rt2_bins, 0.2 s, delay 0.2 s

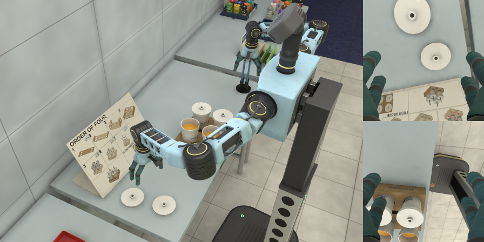R 320 -340 300, 1 1 -100, -98 -19 -1, 104, tips 18 -60 131, 19 60 131, -19 60 131, -19 -60 131. L 405 424 206, -1 -1 -100, 25 97 -1, 104, tips 19 60 131, 19 -60 131, -19 -60 131, -19 60 131. Base. Camera -218 1170 1325, 39 -64 -66, -85 -53 0

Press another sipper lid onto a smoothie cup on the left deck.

0 127 121 133 128 128 128 17 128 128 128 128 128 128 128 128 128 128 128 128 145 132 99 128 128 128 19 128 128 128 128 128 128 128 128 128 128 128 128 128 128 128
